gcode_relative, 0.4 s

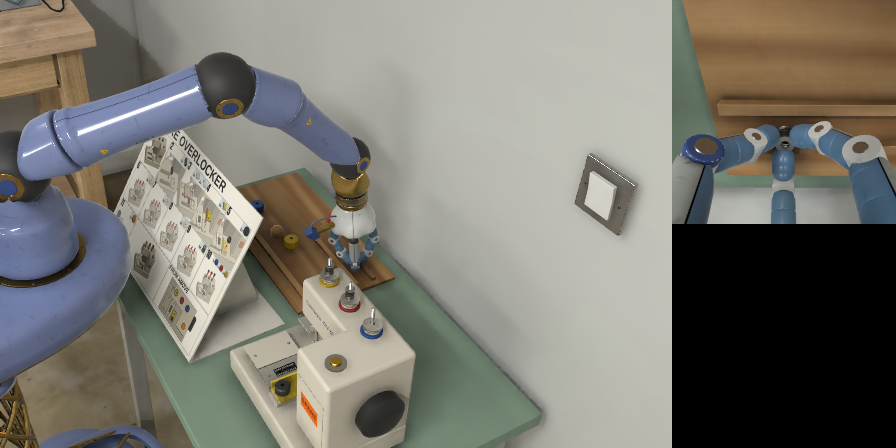R 597 -211 30, 10 -3 -99, 68 73 5, 10, tips 0 -13 146, 12 7 146, -11 6 146. Base. Camera -288 -1024 1037, 57 56 -61, 72 -69 4

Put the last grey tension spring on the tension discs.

G91 G1 X-1.4 Y-0.1 Z8.0 A0.0 B0.0 C0.0 S0.0
M100 (middle) -0.4 0.3 1.0
